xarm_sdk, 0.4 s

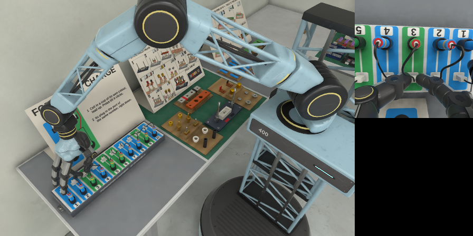R 648 -478 63, 5 16 -99, 99 10 7, 6, tips 0 -16 175, 30 95 176, 0 13 177, -30 95 176. Base. Camera 779 184 915, -48 -52 -70, -74 67 1
arm.set_servo_cartesian([647.7, -477.8, 63.1, 175.9, -9.0, 96.1])
arm.set_gripper_position(31)
arm.move_thumb(0.0, -15.9, 174.9)
arm.move_index(30.3, 95.0, 176.2)
arm.move_middle(0.0, 13.0, 177.5)
arm.move_ring(-30.3, 94.9, 176.2)
base.move(0.0, 0.0, 0.0)

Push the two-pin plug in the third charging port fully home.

arm.set_servo_cartesian([646.8, -478.3, 52.5, 176.0, -9.1, 96.1])
arm.set_gripper_position(0)
arm.move_thumb(0.0, 0.3, 167.9)
arm.move_index(30.3, 94.7, 176.3)
arm.move_middle(0.0, -12.5, 165.1)
arm.move_ring(-30.3, 95.3, 176.3)
base.move(0.2, 0.0, 0.0)
